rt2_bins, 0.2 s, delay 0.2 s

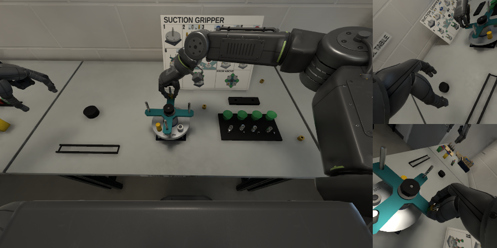R 487 61 122, 0 -1 -100, -1 100 -1, 11, tips 13 26 105, 21 48 106, 5 50 105, -9 35 48, -18 35 44. L 380 400 222, 0 0 -100, -91 42 0, 64, tips 12 -1 105, 20 -78 105, 5 -78 105, -9 -34 56, -18 -33 50. Base. Head 0 57. Camera 122 2 493, 54 0 -84, 0 -100 0

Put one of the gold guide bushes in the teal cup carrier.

0 128 128 128 128 128 128 245 128 122 130 129 131 129 128 131 130 128 128 128 128 128 128 128 128 128 128 128 128 51 128 128 128 128 128 128 128 128 128 128 128 128 128 128 128 128 128 128 128 128
